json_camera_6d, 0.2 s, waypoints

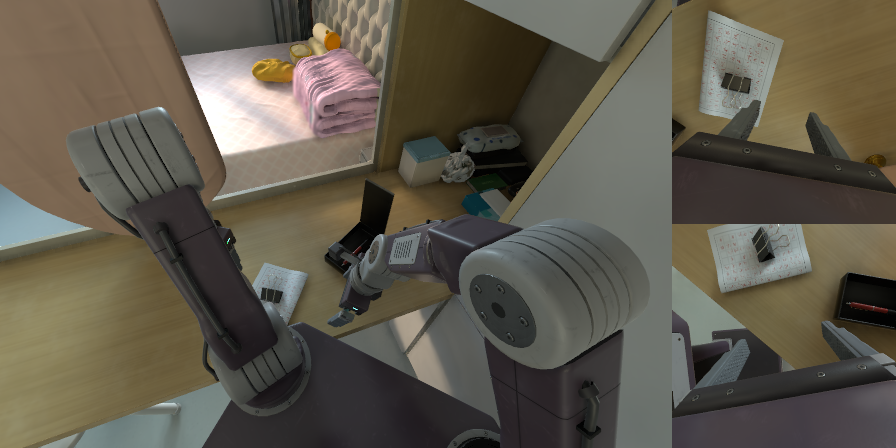R 14 178 678, -30 47 83, 31 -78 55, 110. L -288 107 720, 0 62 78, -98 -16 13, 70. Camera 763, 0 -62 -78
{"right": {"position": [0.014, 0.178, 0.678], "rotation": [-0.903, -0.423, -0.083, 0.313, -0.776, 0.548], "gripper": 0.110}, "left": {"position": [-0.288, 0.107, 0.720], "rotation": [-0.204, 0.767, -0.608, -0.979, -0.160, 0.126], "gripper": 0.070}}

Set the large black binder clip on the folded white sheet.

{"done": true}
